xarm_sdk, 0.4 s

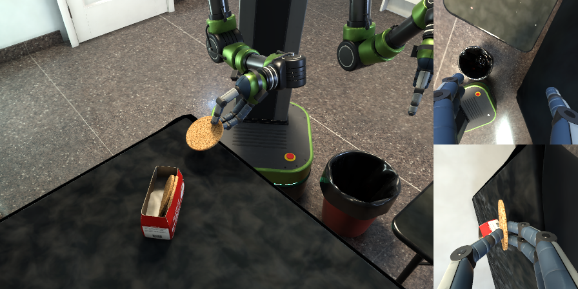R 579 -134 80, 52 -65 -55, -34 43 -83, 2, tips 0 -11 144, 12 9 146, -12 7 146. L 454 368 102, 13 5 -99, 91 -41 10, 126, tips 0 75 145, 12 -74 147, -12 -74 147. Camera 1260 -64 704, -69 -8 -72, -10 99 0
right.set_servo_cartesian([579.0, -133.7, 79.7, -123.4, 0.3, -141.7])
right.set_gripper_position(12)
right.move_thumb(0.0, -10.9, 144.4)
right.move_index(11.5, 8.8, 146.0)
right.move_middle(-11.5, 7.4, 146.3)
left.set_servo_cartesian([453.7, 367.9, 101.9, 174.4, -5.8, 66.1])
left.set_gripper_position(850)
left.move_thumb(0.0, 75.2, 145.4)
left.move_index(11.5, -74.1, 146.5)
left.move_middle(-11.5, -74.1, 146.5)

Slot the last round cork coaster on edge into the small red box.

right.set_servo_cartesian([607.3, -145.9, 117.5, -132.9, 3.8, -146.9])
right.set_gripper_position(0)
right.move_thumb(0.0, -4.4, 141.6)
right.move_index(11.5, 3.7, 144.2)
right.move_middle(-11.5, 1.2, 143.8)
left.set_servo_cartesian([453.7, 368.0, 101.8, 174.4, -5.8, 66.1])
